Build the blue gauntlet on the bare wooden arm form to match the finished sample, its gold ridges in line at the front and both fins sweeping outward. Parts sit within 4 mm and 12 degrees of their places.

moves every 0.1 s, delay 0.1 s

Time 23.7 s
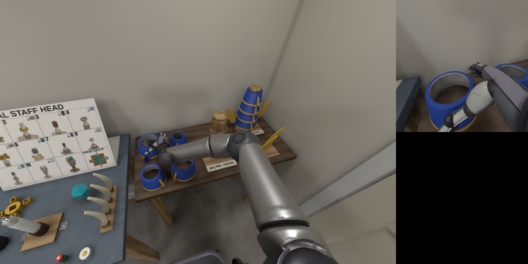C546 R441642367422557527532500595081t513469589i518610590m503610591r489611588e530583314 E485546

R500500499
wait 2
Rt500505504i500495504m500495504r500494505
hold
Rt500504504i500495504m500495504r500494504
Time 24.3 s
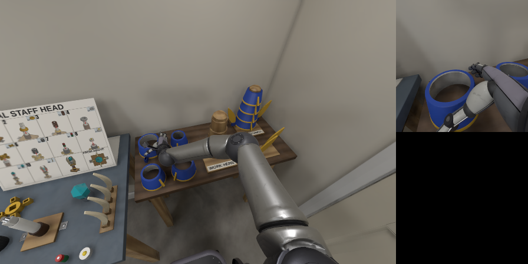C546 R441643367422557527533500595081t513471591i518608591m503608593r489609590e530583314 E485546

Ri500495504m500495504r500494504
Rt500501501i500495503r500494504
Rt500501501i500495504m500495504
Rt500503501i500496503m500495503r500495503
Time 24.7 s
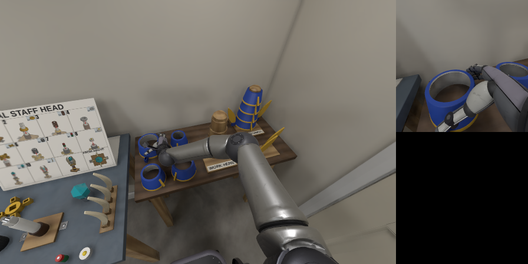C546 R441643367422557527533500595081t513474594i518602596m503603597r489601595e530583314 E485546

Rt500503502i500496503m500495503r500495503
Rt500503502i500494503m500495503r500495503
Ri500494503m500496503r500496503
Rt500501501i500495503m500496503r500496503
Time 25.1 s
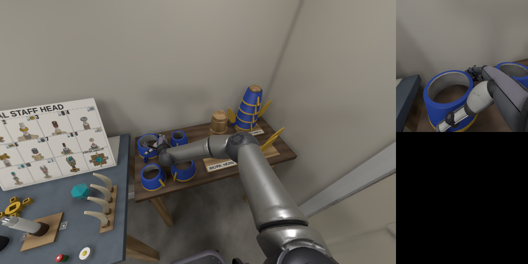C546 R441642368422557527533500595081t513478596i518597599m503597601r490596599e530583314 E485546

Rt500502502m500495503r500495503
Rt500504503i500497503m500495503r500494502
Rt500505503i500502499m500495502r500494501
Rt500505502m500494501r500495500
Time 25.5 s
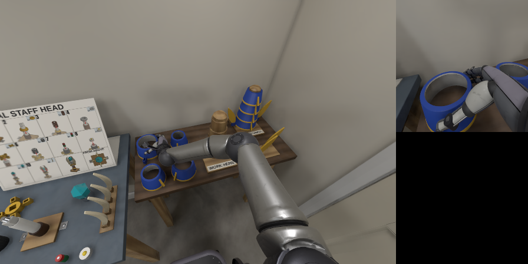C546 R441642368422557527533500595081t513480599i518593602m503592604r490591602e530583314 E485546

Rt500506503m500494500r500495500
Rt500506503i500501499m500499500r500495500
Rt500506502i500496502m500499501r500501500
Rt499508502i500494503m500498501
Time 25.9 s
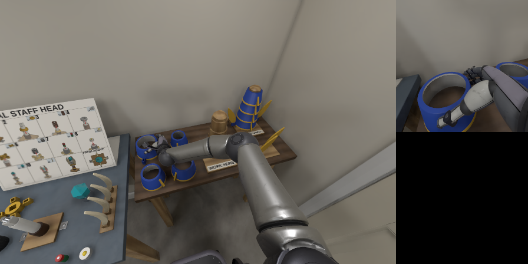C546 R441642367422557527533500595081t513484601i518596600m503589605r490584602e530583314 E485546

Rt499508502i500493503m500495501r500499500
Rt499506502r500499500
Rm500493500
Rr500498500
hold
Rt499507502
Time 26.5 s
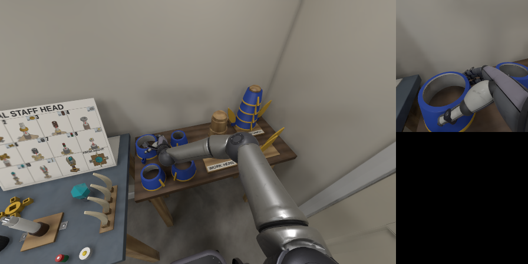C546 R441642367422557527533500595081t513487602i518590603m503588605r490584602e530583314 E485546

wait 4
R499500500t498506501
hold
hold
hold
R499498499
R499496499
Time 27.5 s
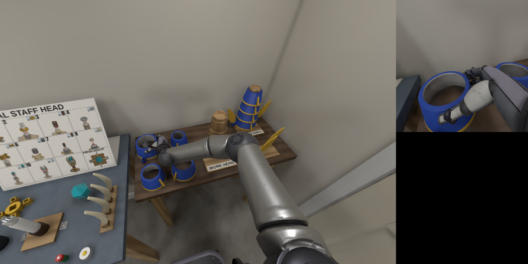C546 R441642368422557527533500595081t513488602i518591603m503589605r490585602e529583314 E485546

R499494499
R499493499
R500493499t500503501i500497501m500493501
R500493499
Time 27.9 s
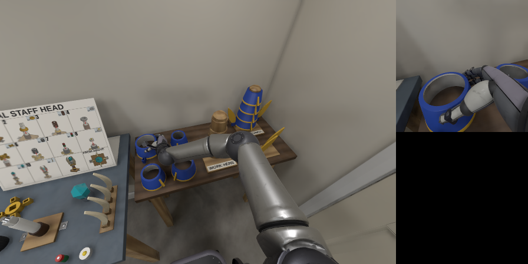C546 R441641367422557527533500595081t512489602i518590603m503589605r490584602e530582314 E485546

hold
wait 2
Rt500506502i500498501m501491501r500498500
Rt500508503i500496502
hold
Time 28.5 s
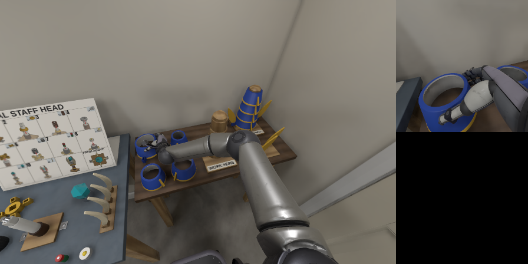C546 R441640367422557527533500595081t512487602i518588604m503586605r490583602e530581314 E485546

Rm500493500r500498500
Rt501509502i500497501m500497499
Rt500509502i500495501m499498499r500498500
Rt500506502i500496501r500498500
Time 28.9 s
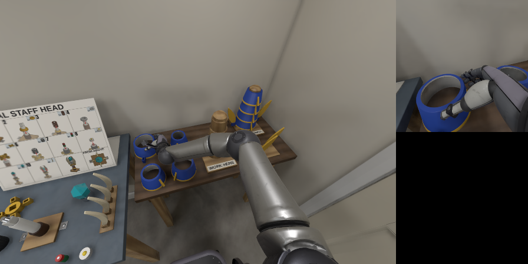C546 R441640367422557527533500595073t513496605i518584606m504580605r490581602e530581314 E485546

Rt500504501m500497500
Rr500498500
Ri500498500
Rt500501500i500499500
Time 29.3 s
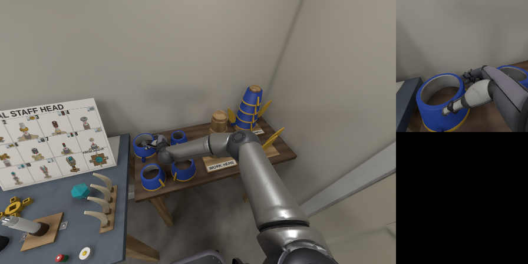C546 R441640367422557527533500595066t513500606i518582606m504577605r490578602e530581314 E485546

R500500499501500502500t500501500r500501500
R500502499501500504500t500499500i500501500m500501500r500502500
R500503499502500506500t500497500i500503500m500503500r500503500
R500503499502500506500t500496499i500504499m500505500r500504500
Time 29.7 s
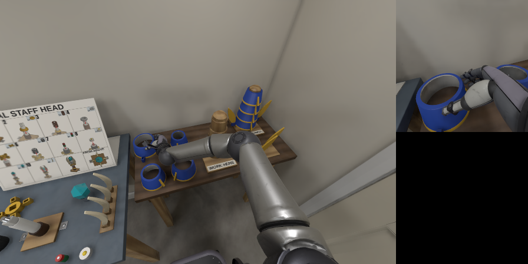C546 R441640367420554527533500595068t513499606i518583606m504578605r490580602e531583314 E485546

Rt500494498i500505498m500508500r500507500
R500500500501500502500t500485494i500516492m500519495r500517495
Rt498478490i500522488m500521492r500524489
Rt499477486i500522486m500520489r500523486
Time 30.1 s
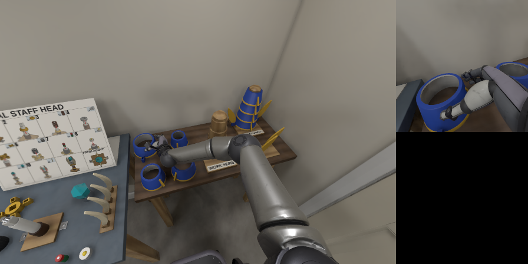C546 R441641368418550528533500595081t512486601i518594602m503595602r490596598e531585314 E485546

Rt500484488i500516488m500513491r500515490
Rt501492492i500510491m500510493
Ri500504496
Rt496503504
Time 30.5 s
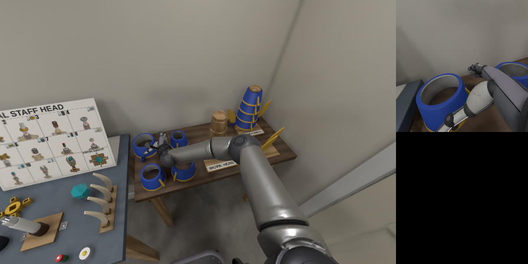C546 R441641368418550528533500595081t512470590i518611590m503610592r490611588e531585314 E485546

Rt497509508i500499500m500501499
Rt497514510
Rt495515508
Rt494513506
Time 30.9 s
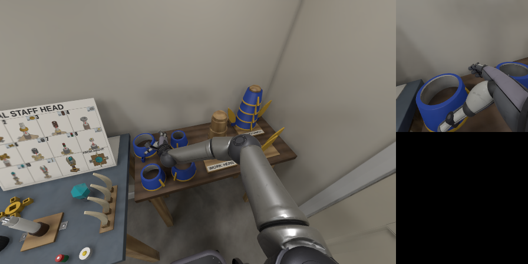C546 R441641368418550528533500595081t508482599i518610590m503611591r490611588e531585314 E485546

Rt493509503
hold
hold
hold
hold
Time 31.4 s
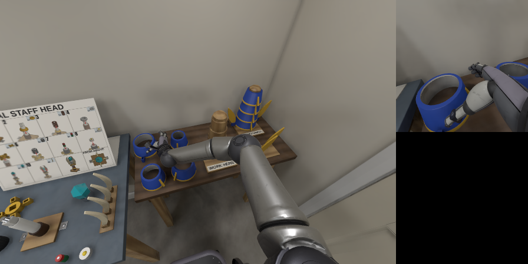C546 R441641368418550528533500595081t501491602i518610590m503611591r490611588e531585314 E485546

R498499498500498500500
R496500498500496500500
R494500498500494500500
R492501499500493500500
R491501499500492500500
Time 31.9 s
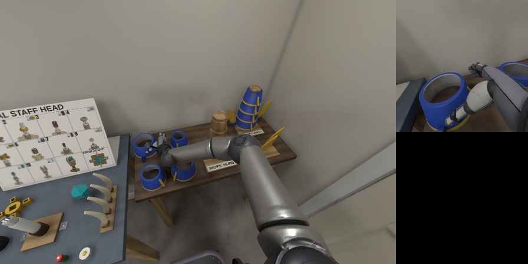C546 R439641367417550523527500596081t501491602i518610590m503611591r490611588e531585314 E485546

R490501499500491500500
R489501499500492500500
R488501499
R489501499500497500500
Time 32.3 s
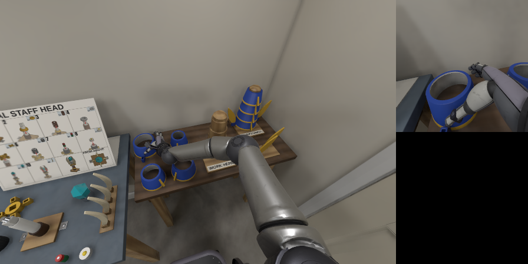C546 R436642367415550515518500598081t501491602i518610590m503611591r490611588e529585314 E485546

R491500500
R493500501501498500500
R495500500
hold
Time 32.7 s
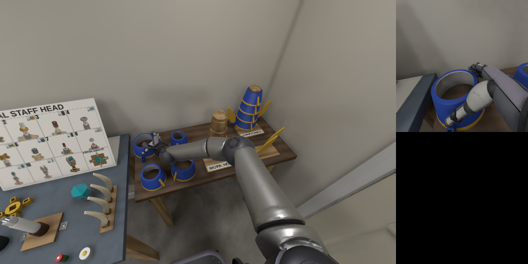C546 R433642367415550514516500599081t501491602i518610590m503611591r490611588e527586313 E485546

R499499499
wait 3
Rt501505501i502497503m500498503r498498503
Rt501504501i501497503
Rt501503501m500498504r499494504
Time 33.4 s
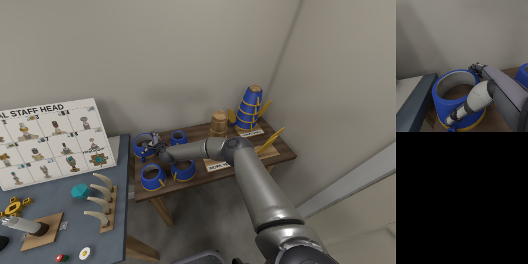C546 R433642367415550514516500599081t502494603i519608592m503610593r488610590e527586313 E485546

Rt500499500i500497503m500497504r500493505
Rt500498500m500496504r501493504
Rt500499500i500497503m500494504r501494504
Rt501501500i500497502m500493503r500494503
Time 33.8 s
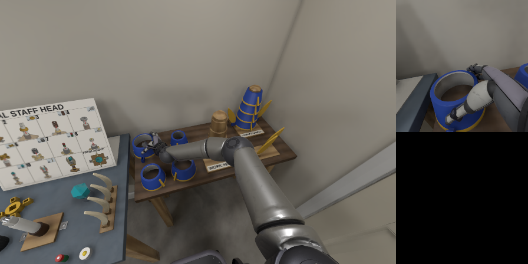C546 R433642367415550514516500599081t502492603i519605595m503606597r489602595e527586313 E485546

Rt500500499i500497502m500492503r500494503
Rt499500499i500497502m499492503r500493503
Rt498501500i500497503m499492503r500494503
Ri499497502m498492502
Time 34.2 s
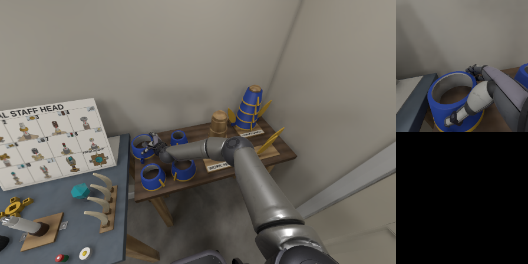C546 R433642367415550514516499599081t502489601i519602597m503600600r489597597e527586313 E485546

Rt499504501i499497502m498492502r500498501
Rt500505501i500497502m499493502
hold
R499498499
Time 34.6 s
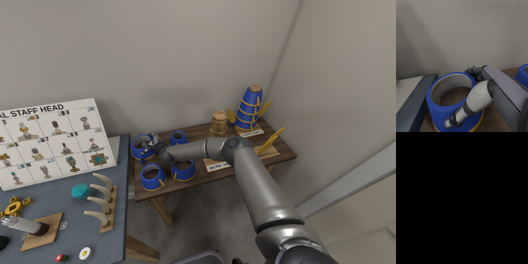C546 R433642367415550514516499599081t502488600i519599599m503598600r489596598e527586313 E485546

R499496499i499495503
R499494500i499493503r500497501
R500493500i499494503
R500493500t501507502i500497501
